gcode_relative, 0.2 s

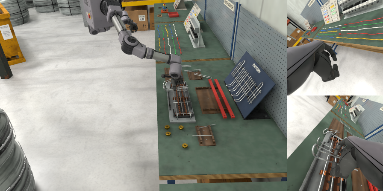R 307 -599 80, 0 0 -100, 57 82 1, 11, tips 14 27 109, 22 61 110, 5 45 63, -12 43 56, -28 40 51. L 420 438 192, 0 0 -100, -86 -50 0, 2, tips 15 -34 108, 22 -59 109, 5 -43 74, -11 -40 66, -27 -38 60. Base. Camera -425 -1900 955, 30 80 -52, 92 -40 -7

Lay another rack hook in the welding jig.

T1 G91 G1 X-1.7 Y-2.2 Z-23.4 A0.0 B0.0 C0.0 S0.0
T2 G91 G1 X0.0 Y0.0 Z0.0 A0.0 B0.0 C0.0 S1.8
